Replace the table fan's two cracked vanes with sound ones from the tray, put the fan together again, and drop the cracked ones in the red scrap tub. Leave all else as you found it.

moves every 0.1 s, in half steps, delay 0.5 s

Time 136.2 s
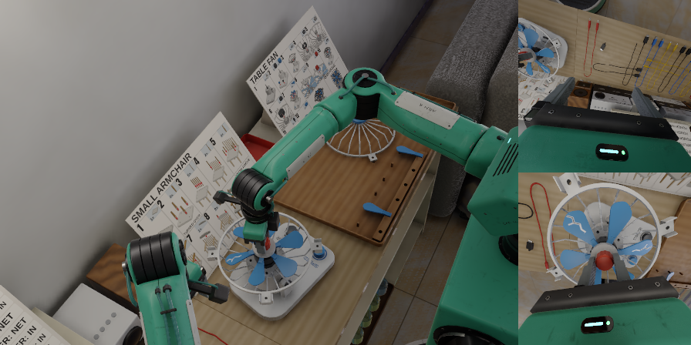C551 R478782430500600501504499600033e544725496 L449727357500600500453500412110e474712277

R503494501500404500500
R504494500500406500500
R504494500500406500500
R504494500500406500500
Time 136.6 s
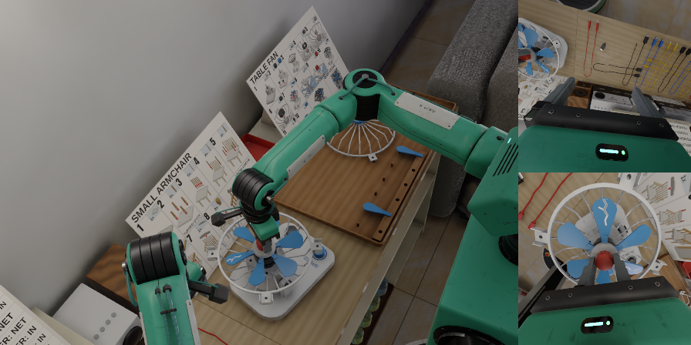C551 R478782430500600501439499579033e544726496 L449727357500600500453500412110e474712277

R504494500500406500500
R504494500500404500500
R504494500500404500500
R504494500500406500500
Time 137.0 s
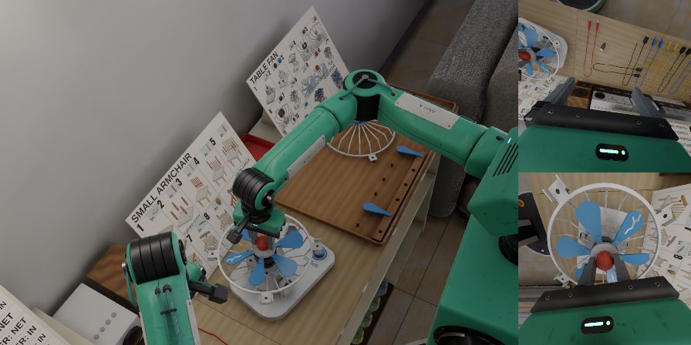C551 R478782430499600500402499521033e544727496 L449728357500600500453500412110e474712277

R504494500500406500500
R504494500500406500500
R504494500500406500500
R504494500500404500500
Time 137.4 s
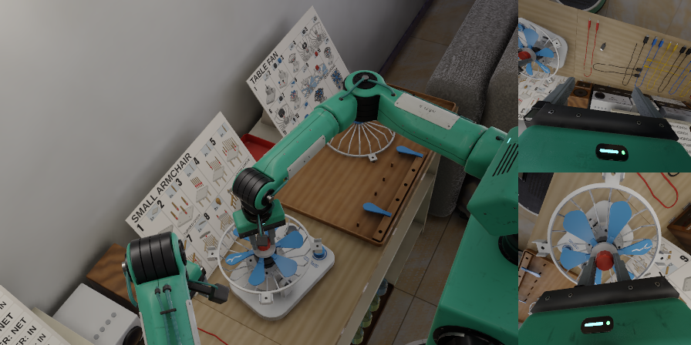C551 R478782430499600500411499454033e544727496 L449728357500600500453500412110e474712277

R504494500500404500500
R504494500500406500500
R504494500500408500500e499494498
R504494500500426500500
